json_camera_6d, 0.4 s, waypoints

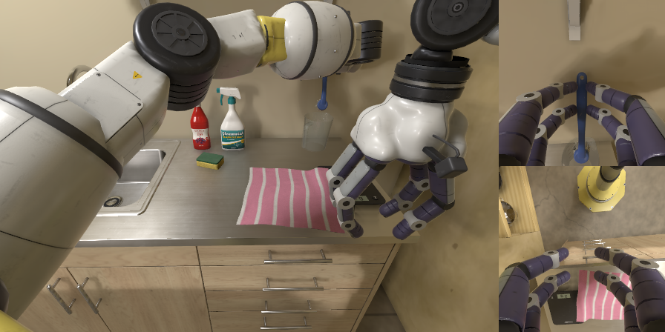R 242 99 453, 0 84 54, -100 -3 4, 54, tips 29 -40 234, 29 40 234, -29 40 234, -29 -40 234. L 298 -406 898, 4 -30 95, 100 2 -4, 16, tips 30 20 234, 29 -21 234, -29 -21 234, -29 22 234. Camera 1407, 0 -84 -54
{"right": {"position": [0.242, 0.099, 0.453], "rotation": [-0.052, 0.534, -0.844, -0.999, -0.029, 0.043], "gripper": 0.054, "thumb": [0.029, -0.040, 0.234], "index": [0.029, 0.040, 0.234], "middle": [-0.029, 0.040, 0.234], "ring": [-0.029, -0.040, 0.234]}, "left": {"position": [0.298, -0.406, 0.898], "rotation": [0.012, -0.954, -0.301, 0.999, 0.025, -0.039], "gripper": 0.016, "thumb": [0.030, 0.020, 0.234], "index": [0.029, -0.021, 0.234], "middle": [-0.029, -0.021, 0.234], "ring": [-0.029, 0.022, 0.234]}}

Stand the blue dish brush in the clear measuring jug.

{"right": {"position": [0.241, 0.099, 0.453], "rotation": [-0.052, 0.534, -0.844, -0.999, -0.029, 0.043], "gripper": 0.055, "thumb": [0.029, -0.040, 0.234], "index": [0.029, 0.041, 0.234], "middle": [-0.029, 0.041, 0.234], "ring": [-0.029, -0.041, 0.234]}, "left": {"position": [0.297, -0.392, 0.909], "rotation": [0.007, -0.954, -0.301, 0.999, 0.021, -0.042], "gripper": 0.001, "thumb": [0.030, 0.008, 0.229], "index": [0.029, -0.002, 0.226], "middle": [-0.029, -0.001, 0.227], "ring": [-0.029, 0.001, 0.226]}}
